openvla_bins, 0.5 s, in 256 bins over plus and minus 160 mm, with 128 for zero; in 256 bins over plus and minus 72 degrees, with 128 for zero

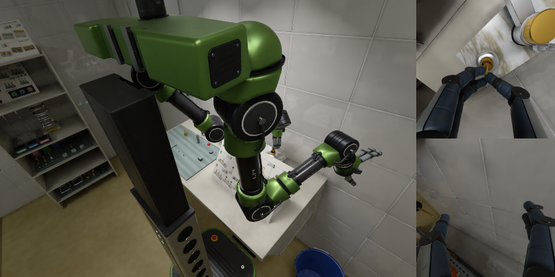R 611 116 782, 88 16 45, 33 -88 -34, 126, tips 0 -75 146, 12 74 147, -12 74 147. L 394 45 1171, 11 81 57, 7 -58 81, 0, tips 0 7 145, 12 -8 147, -12 -3 146. Base. Camera 939, -12 -78 -61

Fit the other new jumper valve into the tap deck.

128 128 128 128 128 128 255 128 128 128 128 128 128 128 128 128 128 133 129 128 128 128 0 128 128 128 128 128 128 128 128 128 128 128 128
